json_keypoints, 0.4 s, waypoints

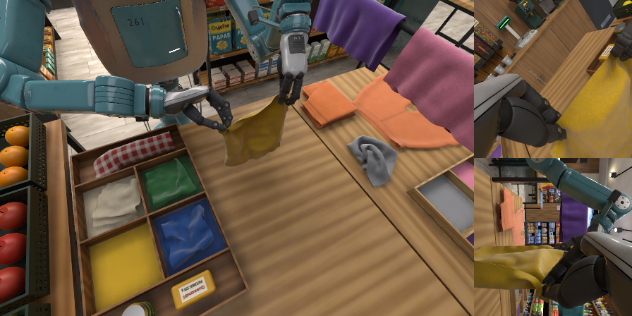R 577 54 998, 60 52 -61, -39 85 35, 0, tips 12 42 123, 17 52 124, 3 52 124. L 578 214 1022, 15 -5 -99, -94 31 -16, 0, tips 14 -40 125, 21 -47 125, 4 -50 125. Base. Camera 884 -71 1379, -47 26 -85, 42 91 4
{"right": {"points": [504.6, -8.6, 1070.5, 580.8, 45.2, 994.4, 573.0, 62.3, 1001.3], "thumb": [11.6, 42.1, 123.0], "index": [17.2, 52.3, 124.4], "middle": [3.0, 52.2, 124.4]}, "left": {"points": [560.1, 219.4, 1141.0, 568.4, 216.7, 1020.9, 587.2, 210.5, 1024.0], "thumb": [13.8, -40.0, 125.0], "index": [21.5, -46.9, 124.5], "middle": [3.8, -49.7, 125.4]}, "base": [0.0, 0.0, 0.000]}

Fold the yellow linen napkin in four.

{"right": {"points": [507.8, -16.4, 1067.1, 581.2, 42.8, 992.2, 572.2, 59.4, 999.2], "thumb": [18.1, 63.9, 113.4], "index": [19.4, 37.4, 117.6], "middle": [4.3, 44.5, 120.7]}, "left": {"points": [560.1, 216.5, 1140.0, 568.5, 214.0, 1019.9, 587.4, 208.1, 1023.0], "thumb": [18.2, -68.9, 112.3], "index": [19.3, -31.0, 117.1], "middle": [4.8, -40.3, 120.1]}, "base": [0.2, 0.2, 0.000]}
